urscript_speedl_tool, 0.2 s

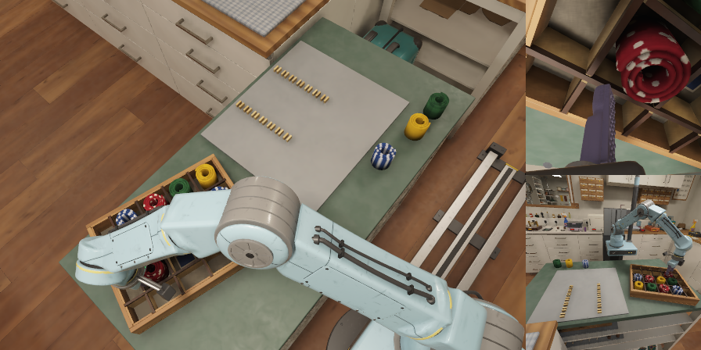R -320 823 160, 0 100 1, 22 -1 98, 61. Base. Camera 910, -6 89 44, 100 7 0

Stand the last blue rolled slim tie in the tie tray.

speedl(in_tool([-0.073, 0.058, -0.071, 0.00, 0.00, 0.00]), a=5)
rq_move(39)
set_base([0.000, 0.000, 0.00])
